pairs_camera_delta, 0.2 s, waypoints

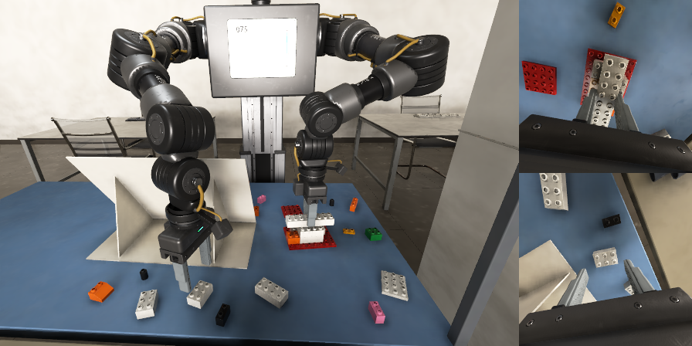R -127 197 485, 2 92 38, -35 37 -86, 62. L 136 122 662, 2 92 38, 8 38 -92, 30. Base. Camera 436, -2 -92 -38

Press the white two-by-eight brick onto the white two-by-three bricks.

R: position x=+0 y=+0 z=+0 | L: position x=+0 y=+7 z=+3 grip=-30 | base forward=+0 left=+0 turn_left=+0.0
